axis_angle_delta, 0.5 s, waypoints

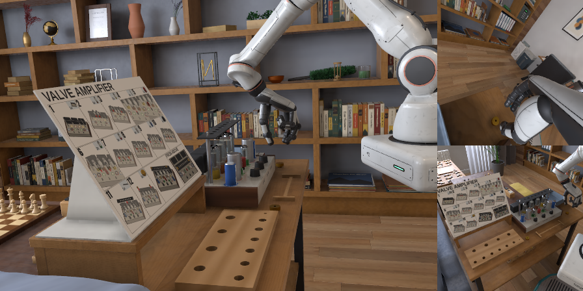R 332 -445 884, 0 1 -100, -98 -18 0, 37, tips 22 38 177, 33 96 178, 9 95 178, -14 57 94, -30 56 85. Base. Camera 700 1028 1178, -10 -98 -20, -99 12 -6

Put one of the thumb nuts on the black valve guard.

position: -0.2 0.0 -8.2; rotation: -0.71 0.03 0.70 0.8; gripper: 3.7; thumb: 0.0 0.0 0.0; index: 0.0 -0.1 0.0; middle: 0.0 0.0 0.0; ring: 0.0 0.0 0.0; little: 0.0 0.0 0.0
base: 0.0 0.0 0.0
